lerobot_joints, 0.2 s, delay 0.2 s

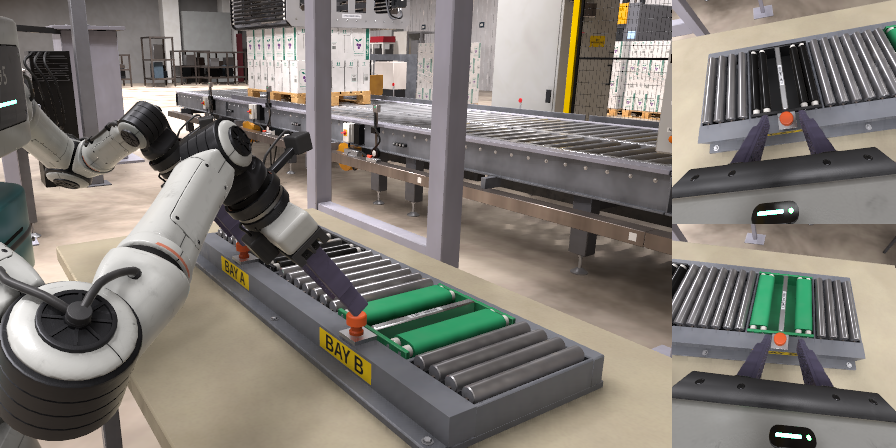R joints 53 30 -60 114 -146 84 -130, 541 -58 109, 60 22 -77, 31 -95 -3, 49. L joints 14 56 -24 142 27 -100 68, 419 315 93, 56 20 -80, 34 -94 0, 56. Torso joints 380. Base. Camera 382 -783 413, 19 94 -27, 98 -20 0
{"right_j1.pos": 53.1, "right_j2.pos": 29.5, "right_j3.pos": -59.9, "right_j4.pos": 114.1, "right_j5.pos": -146.1, "right_j6.pos": 83.8, "right_j7.pos": -129.9, "right_grip.pos": 38, "left_j1.pos": 13.5, "left_j2.pos": 56.3, "left_j3.pos": -24.1, "left_j4.pos": 142.1, "left_j5.pos": 26.7, "left_j6.pos": -99.7, "left_j7.pos": 68.0, "left_grip.pos": 44, "t1.pos": 380.4, "forward.pos": 0.0, "left.pos": 0.0, "turn_left.pos": 0.0}

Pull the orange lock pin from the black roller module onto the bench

{"right_j1.pos": 50.2, "right_j2.pos": 27.5, "right_j3.pos": -63.0, "right_j4.pos": 108.3, "right_j5.pos": -152.8, "right_j6.pos": 76.0, "right_j7.pos": -132.7, "right_grip.pos": 38, "left_j1.pos": 11.7, "left_j2.pos": 54.9, "left_j3.pos": -26.6, "left_j4.pos": 139.3, "left_j5.pos": 22.1, "left_j6.pos": -96.3, "left_j7.pos": 68.4, "left_grip.pos": 37, "t1.pos": 379.7, "forward.pos": -0.1, "left.pos": 0.0, "turn_left.pos": 0.0}
